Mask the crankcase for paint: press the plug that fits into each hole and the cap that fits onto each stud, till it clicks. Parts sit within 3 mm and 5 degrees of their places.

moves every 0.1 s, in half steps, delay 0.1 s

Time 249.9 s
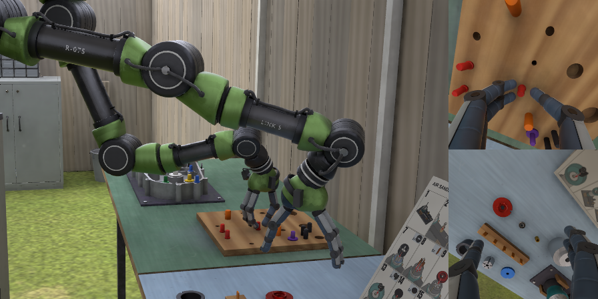C512 R539609536500600500590500457126t500425646i512574647m488574647e475522541 L526632652493600496583508556020t500519646i512482646m488482646e431590659

Lt500495500i500504500m500504500
Lt500495500i500504500m500504500
Lt500495500i500504500m500504500
Lt500495500i500504500m500504500
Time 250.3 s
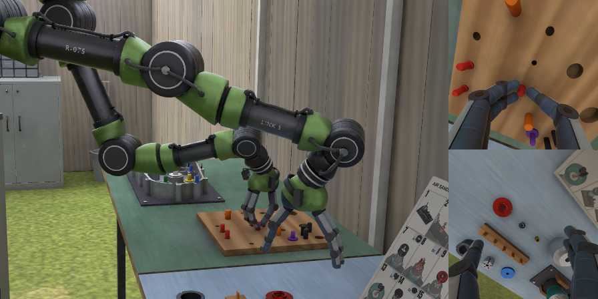C512 R539609536500600500590500457126t500425646i512574647m488574647e475522541 L526632652493600496583508556009t500513646i512486646m488486646e431590659

Lt500495500i500504500m500504500
Lt500495500i500504500m500504500
Lt500500499i500505500m500499500
Lt500501500i500505500m500499500
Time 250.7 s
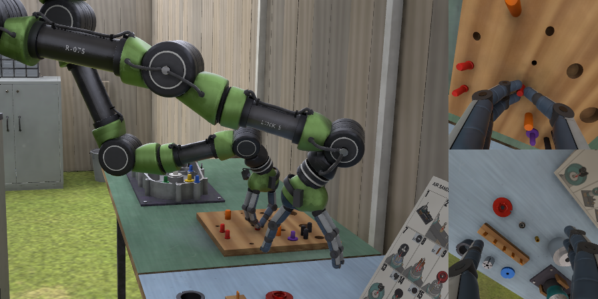C512 R539609536500600500590500457126t500425646i512574647m488574647e475522541 L526632652493600496583508556002t500509646i512490647m488489647e431590659

Li500505500
Lt500495499i500502499m500503499
Lt500494498m500504499
hold
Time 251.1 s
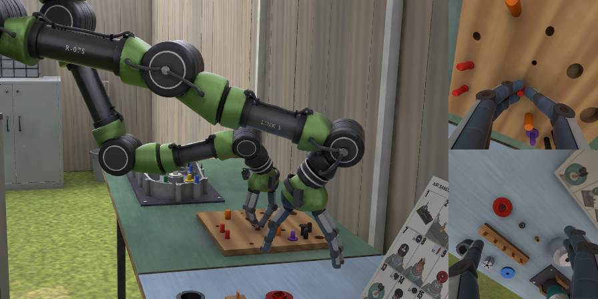C512 R539609536500600500590500457126t500425646i512574647m488574647e475522541 L526632652493600496583508556001t500509646i512493647m488489647e431590659

hold
L497492500
L497486500
L497476500
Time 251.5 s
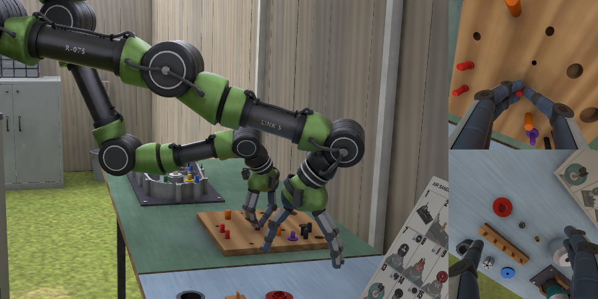C512 R539609536500600500590500457126t500425646i512574647m488574647e475522541 L526632652493600496582508556000t500508645i512492647m488489647e431590659

L499470499
L500460500
L499452501
L496442507
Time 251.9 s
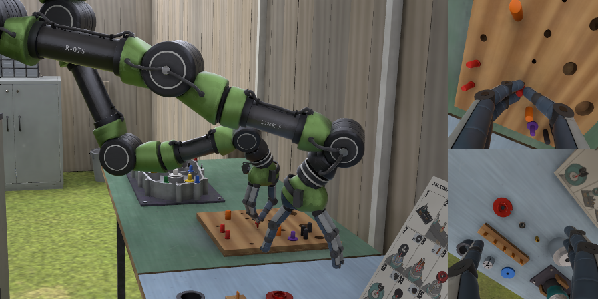C512 R539609536500600500590500457126t500425646i512574647m488574647e475522541 L526627652493600496583508556000t500508645i512492647m488488647e431589659

L491436516500498500500
L483432533500494500500
L473432555500488500500
L464442579500482500500
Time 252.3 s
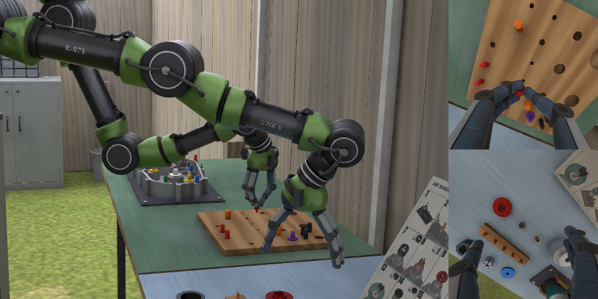C512 R539609536500600500590500457126t500425646i512574647m488574647e475522541 L524617655493600496582508557000t500508645i512492647m488488647e433589660

L456458596500478500500
L450474612500474500500
L446482619501474501500t500496499i500502499
L445488626501472501500
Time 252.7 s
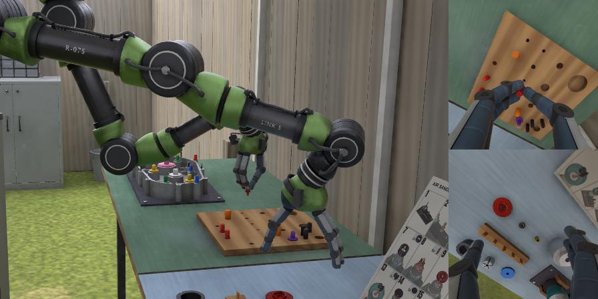C512 R539609536500600500590500457126t500425646i512574647m488574647e475522541 L518610671494600495574508567000t500508645i512492647m488488647e430590664

L446490630501472501500
L446496630500470500500t500496498
L445498629500472500500
L446498628501472501500
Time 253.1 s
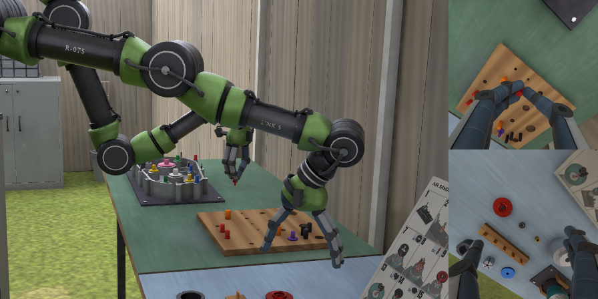C512 R539609536500600500590500457126t500425646i512574647m488574647e475522541 L509609692495600494562508578000t500507645i512493646m488488647e426592670

L447498626503472500500
L449496625503470500500
L447496623501470499500
L449496619500472500500
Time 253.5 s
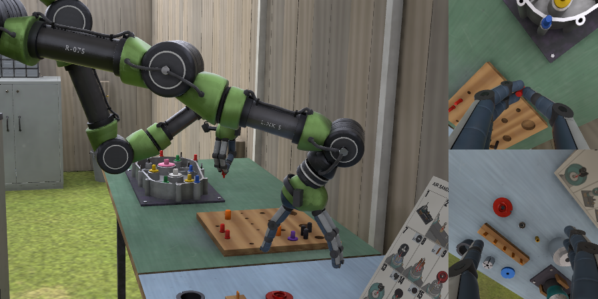C512 R539609536500600500590500457126t500425646i512574647m488574647e475522541 L501609712496600494549508587000t500507645i512493646m488488647e422592675

L450498615501474501500
L452502606501476501500
L455504595503478500500
L460504583503482500500
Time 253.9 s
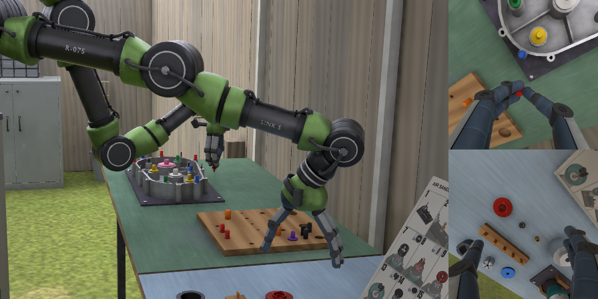C512 R539609536500600499590500457126t500425646i512574647m488574647e475522541 L493609731497600493535508593000t500507645i512493646m488488647e422592680

L464504573503484500500
L469504562501488499500
L473508552501490499500
L481514537500492500500
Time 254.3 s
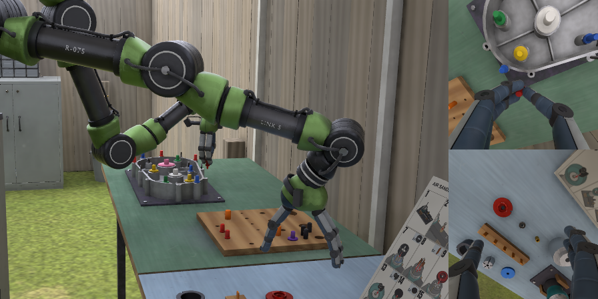C512 R539609536500600499590500457126t500425646i512574647m488574647e475522541 L487610743498600493527507596000t500507645i512493646m488488647e421591684

L487518526
L492522514501496501500
L495522506
L497518500
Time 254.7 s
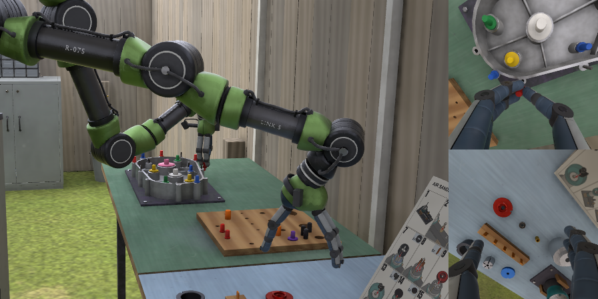C512 R539609536500600499590500457126t500425646i512574647m488574647e475522541 L486613747497600493524507597000t500507645i512493646m488488647e420591686

L498514496
L498510496
hold
L499502499
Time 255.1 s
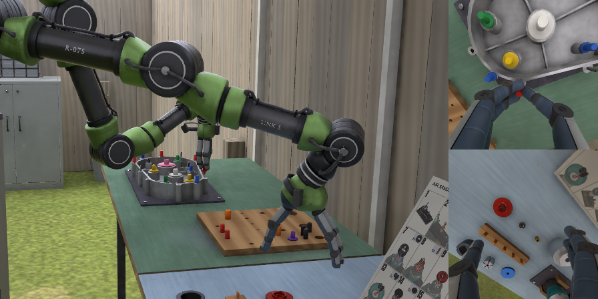C512 R539609536500600499590500457126t500425646i512574647m488574647e475522541 L486616747497600494523507597000t500507645i512493646m488488647e420592685

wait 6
L497498497
hold
hold
L499498499497500497500
L499500499496500496500
L499504501496500496500
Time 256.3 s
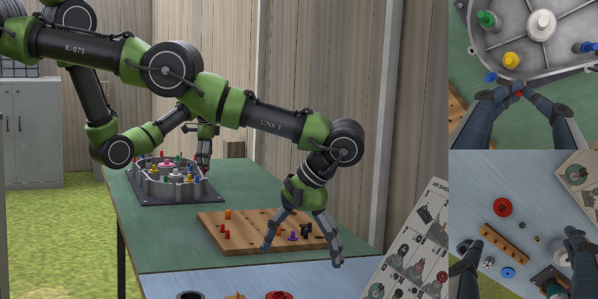C512 R539609536500600499590500457126t500425646i512574647m488574647e475522541 L486616747498600493524507597000t500507645i512493646m488488647e419592685

L499506501497500497500
L497508500
L499510499499500499500
L497510497
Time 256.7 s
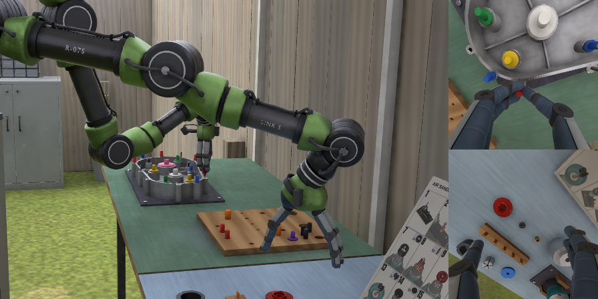C512 R539609536500600499590500457126t500425646i512574647m488574647e475522541 L486617747499600491524509597000t500507645i512493646m488488647e419592685

L497512497
L497512497
L499512499
L499508499
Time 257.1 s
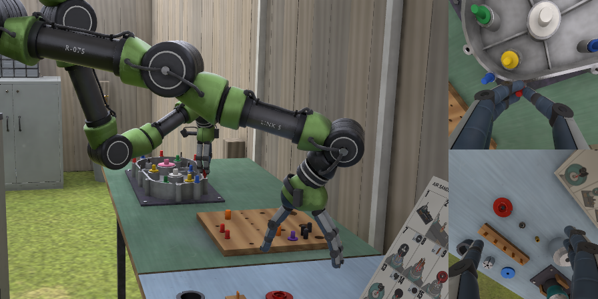C512 R539609536500600499590500457126t500425646i512574647m488574647e475522541 L486619747500600491524509597000t500507645i512493646m488488647e418592685

L499506499
hold
hold
hold
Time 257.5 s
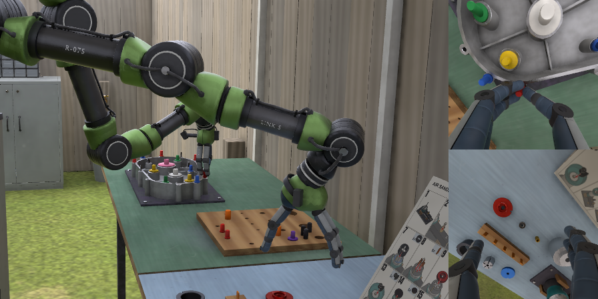C512 R539609536500600499590500457126t500425646i512574647m488574647e475522542 L486621747500600491524509597000t500507645i512493646m488488647e418592684

hold
L499500499
L499502499
L500504500
L500506500
L500508500
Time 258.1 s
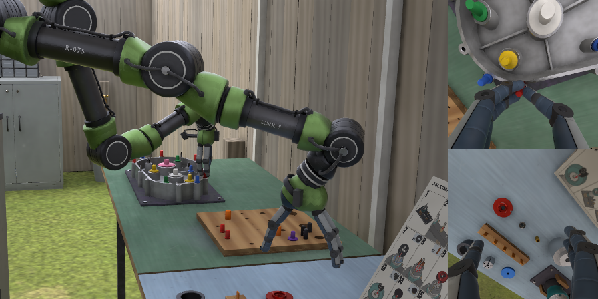C512 R539609536500600499590500457126t500425646i512574647m488574647e475522542 L486621747500600491524509597000t500507645i512493646m488488647e418592684

L500510500m500505499
L499510499i500502499m500505498
L497510497t500496498
Lm500505498
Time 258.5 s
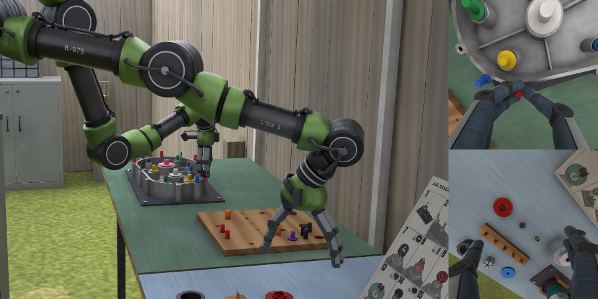C512 R539609536500600499590500457126t500425646i512574647m488574647e475522542 L486622747500600491524509597000t500506645i512493646m488489647e418592684

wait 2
L497504497
L497502497
L496498499
L496496499
L496492499
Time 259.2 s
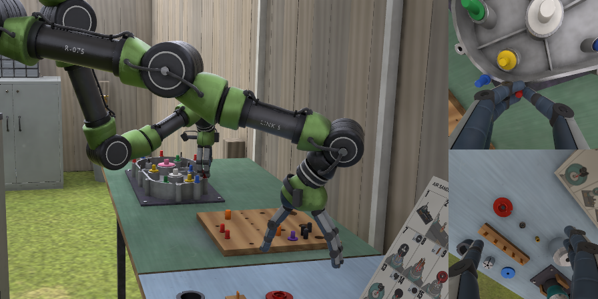C512 R539609536500600499590500457126t500425646i512574647m488574647e475522541 L486622747500600491524509597000t500506644i512494645m488490646e418592684

L497490497
hold
hold
hold
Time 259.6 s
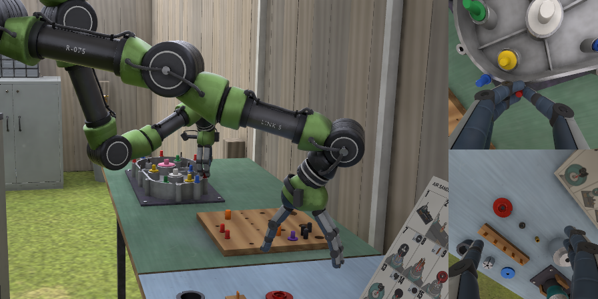C512 R539609536500600499590500457126t500425646i512574647m488574647e475522541 L486622747500600491524509597000t500507645i512494645m488490647e418592684

Lt500497499i500501500m500503499
Lt500503500i500495500m500499499
Lt500511501i500489501m500493500
Lt500513501i500488501m500492500
Li500488501m500492500
Lt500505500i500494501
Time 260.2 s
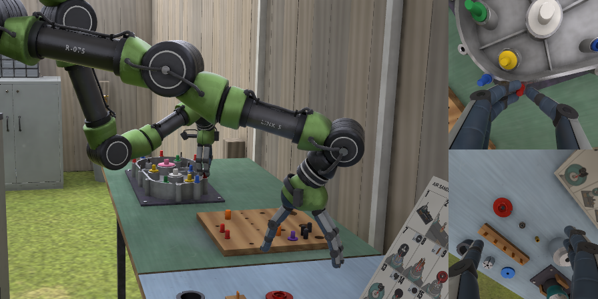C512 R539609536500600499590500457126t500425646i512574647m488574647e475522541 L486621747500600491524509597012t500515646i512486646m488485647e418592684

Li500498500m500498500
hold
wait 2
L497492500
L497486500
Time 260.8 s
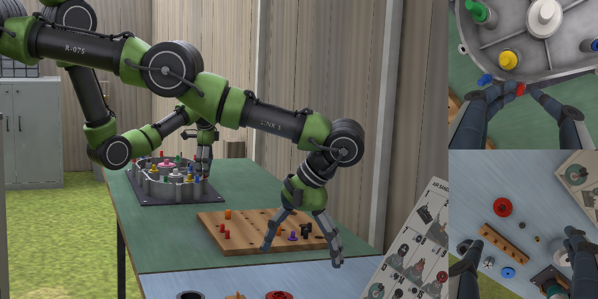C512 R539609536500600499590500457126t500425646i512574647m488574647e475522542 L486621747500600491524509597022t500520646i512481647m488480647e418592684

L497478500
L497472500
L498466493
L501462484500504500500
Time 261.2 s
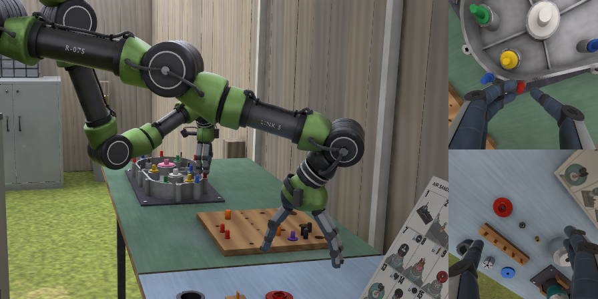C512 R539609536500600499590500457126t500425646i512574647m488574647e475522541 L486618747500600491524509597022t500520646i512481647m488480647e418592685

L502466463500508500500
L505474442500514500500
L509480420500518500500
L513484408500522500500
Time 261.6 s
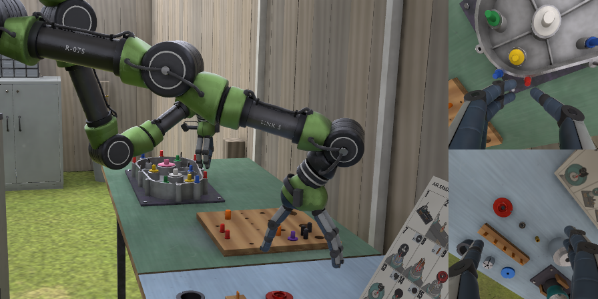C512 R539609536500600499590500457126t500425646i512574647m488574647e475522542 L486613743499600491527509596022t500520646i512481647m488480647e419592684

L515488393501524501500
L515492382501528501500
L516494372500530500500
L517494365499532501500
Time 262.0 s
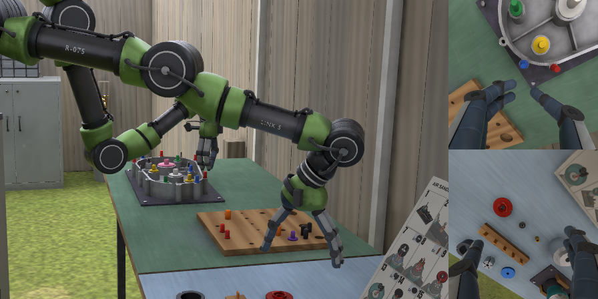C512 R539609536500600499590500457126t500425646i512574647m488574647e475522542 L489611727498600492539508592022t500520646i512481647m488480647e416594678

L520496362499532501500
L521500361499532501500
L523502359500532500500
L521502361500532500500
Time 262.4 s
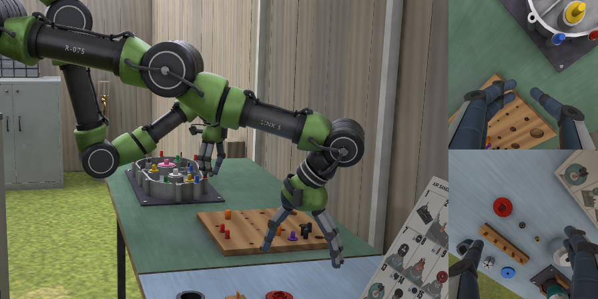C512 R539609536500600499590500457126t500425646i512574647m488574647e475522542 L492611705496600493555508583022t500520646i512481647m488480647e413595671

L518502361500532500500
L516500364499532501500
L516500364497532500500
L518504366497532500500
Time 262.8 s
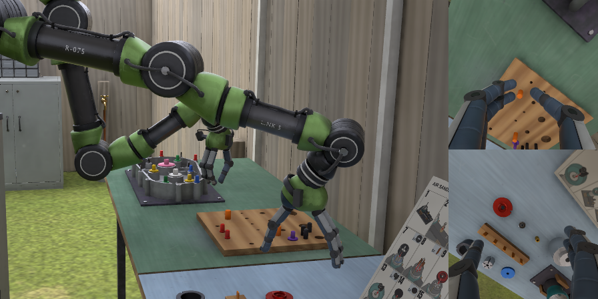C512 R539609536500600499590500457126t500425646i512574647m488574647e475522542 L496611682494600495569508572022t500520646i512481647m488480647e411596667

L520510371499530499500
L520518376500528500500
L518526390500526500500
L514532406500522500500
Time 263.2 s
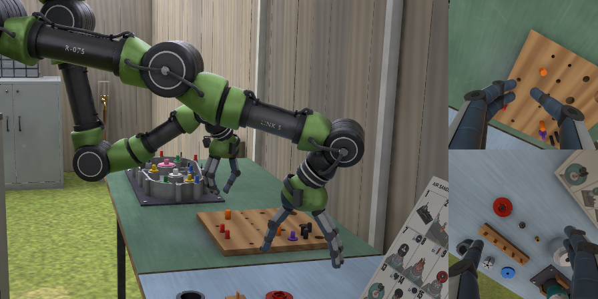C512 R539609536500600499590500457126t500425646i512574647m488574647e475522542 L499613661493600496581508559022t500520646i512481647m488480647e413595663

L509542429497516500500
L504550449497512500500
L500552470
L498550487
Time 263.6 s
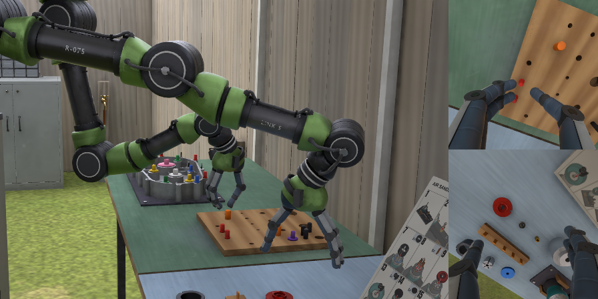C512 R539609536500600500590500457126t500425646i512574647m488574647e475522542 L502619647492600497586508550022t500520646i512481647m488480647e413595661

L497544497
L497538500
L497530500
L497526500
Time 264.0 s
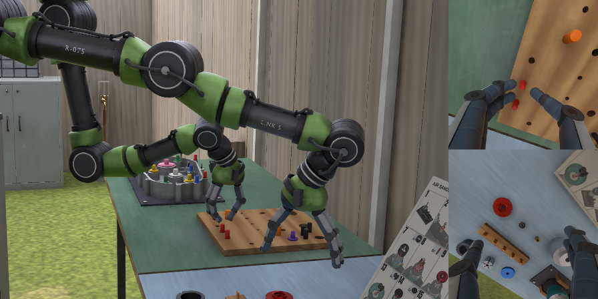C512 R539609536500600500590500457126t500425646i512574647m488574647e475522541 L501627645492600496587509548022t500520646i512481647m488480647e411595661

L497520500
L497516500
L499510501
L496506502
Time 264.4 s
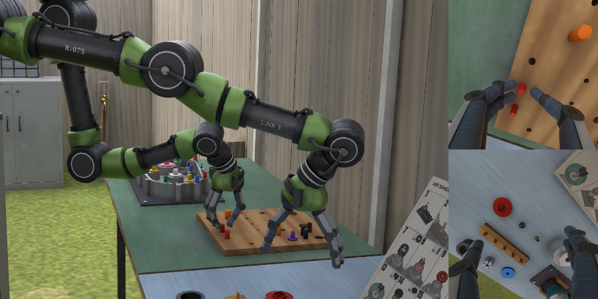C512 R539609536500600500590500457126t500425646i512574647m488574647e475522541 L501631645492600496587509548022t500520646i512481647m488480647e410596662

hold
hold
L499500501
hold
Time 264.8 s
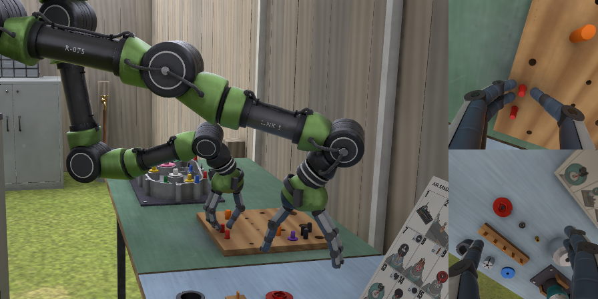C512 R539609536500600500590500457126t500425646i512574647m488574647e475522541 L501632646492600496587509548022t500520646i512481647m488480647e409596662

hold
hold
hold
L499498501
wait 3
L500500500
hold
L501500499
hold
hold
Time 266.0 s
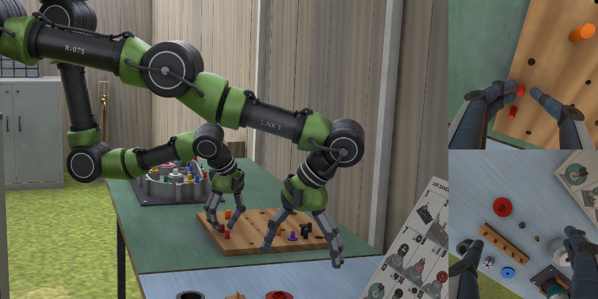C512 R539609536500600500590500457126t500425646i512574647m488574647e475522541 L502632646492600496587509548022t500520646i512481647m488480647e410596662

hold
L497498500t500496500i500504500m500504500
Lt500495500i500505500m500505500
Lt500495500i500505500m500505500
Lt500495500i500505500m500505500
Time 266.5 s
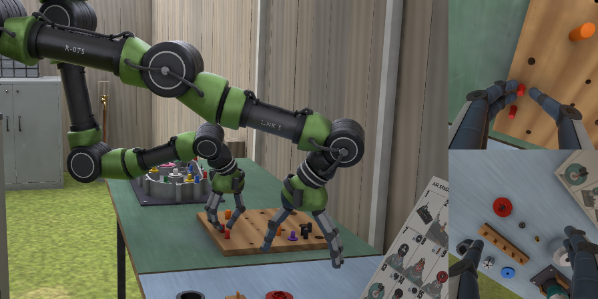C512 R539609536500600500590500457126t500425646i512574647m488574647e475522541 L502632645492600496587509548015t500516646i512484647m488484647e410596662

Lt500495500i500505500m500505500
Lt500495500i500505500m500505500
Lt500495500i500505500m500505500
Lt500495500i500505500m500505500
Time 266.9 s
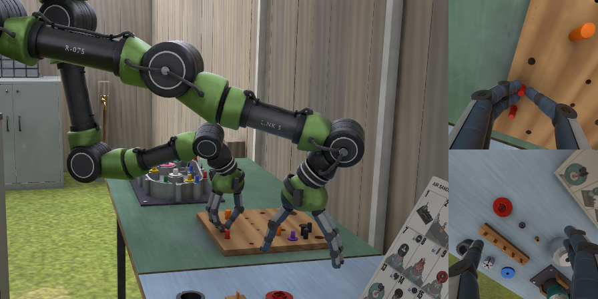C512 R539609536500600500590500457126t500425646i512574647m488574647e475522541 L502632645492600496587509548005t500511646i512489647m488489647e410596662

Lt500499500i500505500m500506500
Lt500498499i500501499m500502499
Lt500496498i500503498m500503498
hold
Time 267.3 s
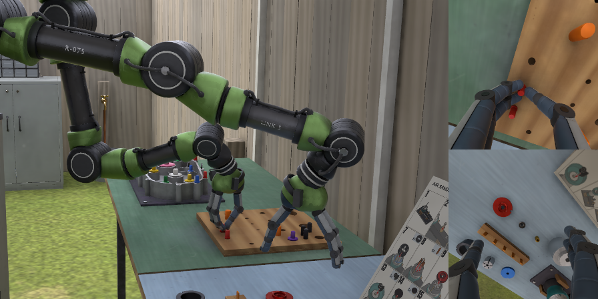C512 R539609536500600500590500457126t500425646i512574647m488574647e475522541 L502632645492600496587509548002t500510646i512492647m488491647e410596662

Lt500495498i500503499m500504499
hold
hold
L497494500
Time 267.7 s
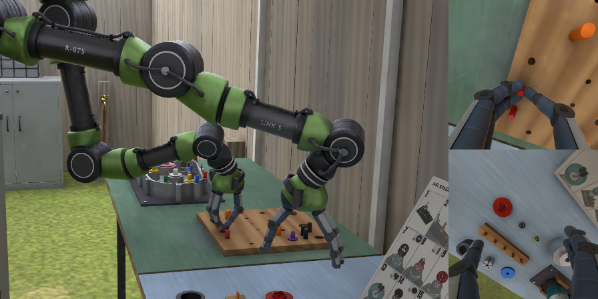C512 R539609536500600500590500457126t500425646i512574647m488574647e475522541 L502632645492600496587509548001t500509646i512492647m488491647e410596662

L497488500
L497478500
L497468500
L499460501
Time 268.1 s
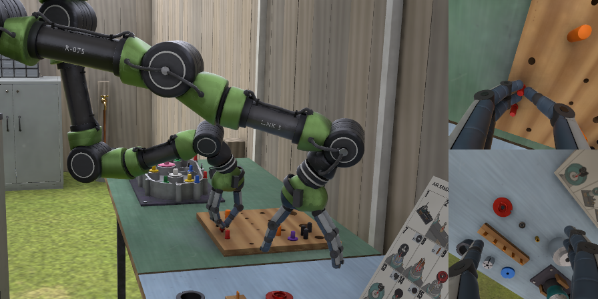C512 R539609536500600500590500457126t500425646i512574647m488574647e475522541 L502630645492600496587509548000t500509646i512492647m488491647e410596662

L499452501
L497444506
L495436511500498500500
L487432529500492500500
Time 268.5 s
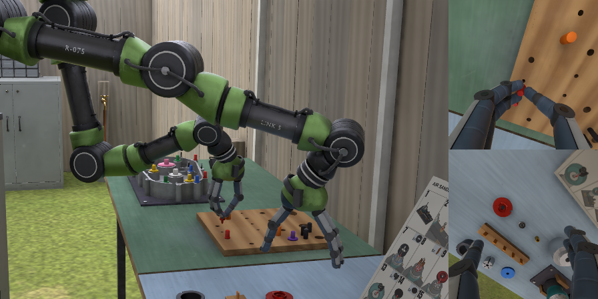C512 R539609536500600500590500457126t500425646i512574647m488574647e475522541 L502622646492600496587508548000t500509646i512492647m488491647e412595661

L477432547501486501500
L467440573501480501500
L460452592501474501500
L454468608501470499500
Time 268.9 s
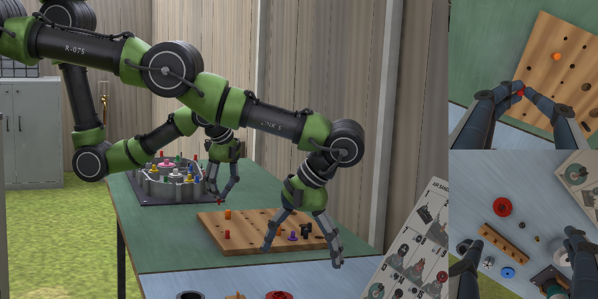C512 R539609536500600500590500457126t500425646i512574647m488574647e475522541 L498612654493600496583508555000t500509646i512492647m488491647e413595662

L450480615501468499500
L446488619501466499500
L441492621501466501500
L440496622501464501500
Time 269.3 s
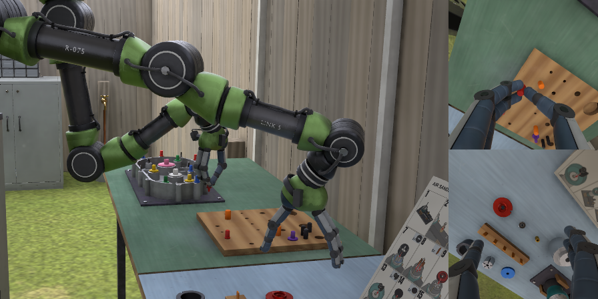C512 R539609536500600500590500457126t500425646i512574647m488574647e475522541 L490608672494600495572508569000t500509646i512492647m488491647e408596665

L442500623501464501500
L443502622503464500500
L446504619503466500500
L448502613503468500500
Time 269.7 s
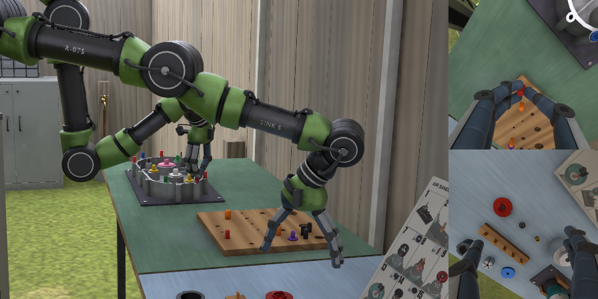C512 R539609536500600500590500457126t500425646i512574647m488574647e475522541 L481608692495600494556508582000t500509646i512492647m488491647e402597667

L450500606503468500500
L452500595503472500500
L455500586503474500500
L461504576503478500500
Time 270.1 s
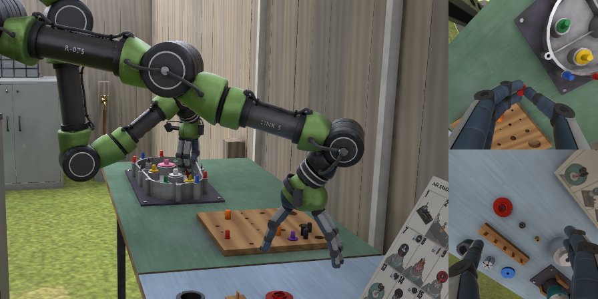C512 R539609536500600500590500457126t500425646i512574647m488574647e475522541 L473609709496600493541507591000t500509646i512492647m488491647e400597668

L470506570501480501500
L476510560501484501500
L480510550501486501500
L483516536
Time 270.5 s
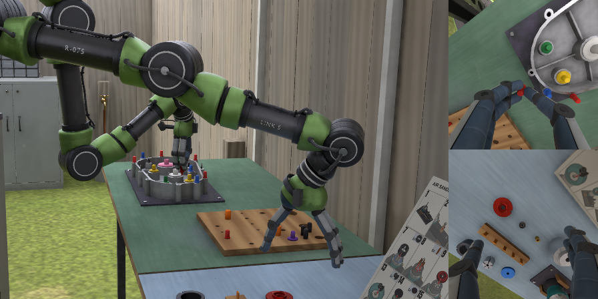C512 R539609536500600499590500457126t500425646i512574647m488574647e475522541 L469610721497600493531507595000t500509646i512492647m488491647e401597669

L485520525501494499500
L489522512501496499500
L492522506
L496518502
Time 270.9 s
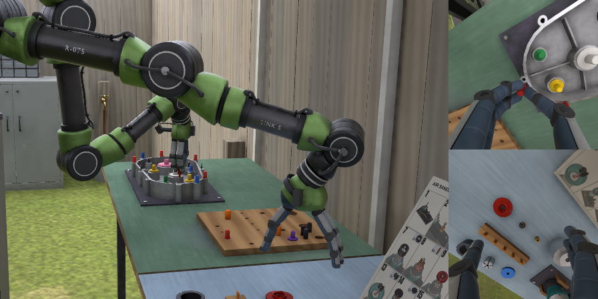C512 R539609536500600499590500457126t500425646i512574647m488574647e475522541 L467613725497600494527507596000t500509646i512492647m488491647e400597669

L499512501
L499508501
hold
hold
